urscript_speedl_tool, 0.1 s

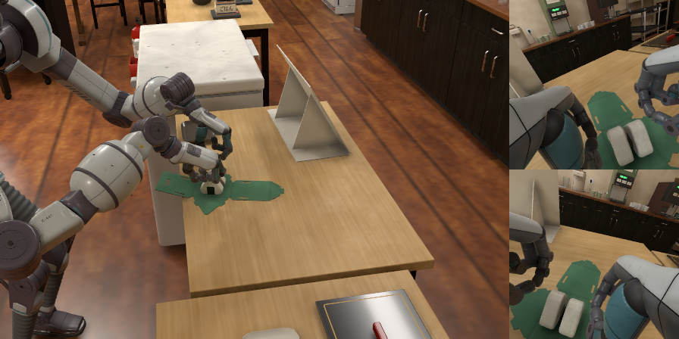R -159 851 1329, 8 96 28, 99 -4 -14, 0, tips 24 48 133, 28 65 135, 9 55 81. L -144 850 1450, 0 96 -29, -99 3 12, 0, tips 24 -48 133, 28 -66 135, 9 -55 81. Base. Camera 1674, -1 52 85, 100 3 0

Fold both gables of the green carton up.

speedl(in_tool([-0.101, 0.010, -0.002, 0.00, 0.00, 0.00]), a=5) # right
rq_move(217) # right
set_thumb([-0.001, -0.067, 0.000]) # right
set_index([-0.002, 0.038, -0.010]) # right
set_middle([0.000, 0.000, 0.000]) # right
speedl(in_tool([-0.089, 0.002, 0.006, 0.00, 0.00, 0.00]), a=5) # left
rq_move(214) # left
set_thumb([-0.001, 0.064, 0.000]) # left
set_index([-0.014, -0.041, -0.009]) # left
set_middle([0.000, 0.010, 0.034]) # left
set_base([0.000, 0.000, 0.00])
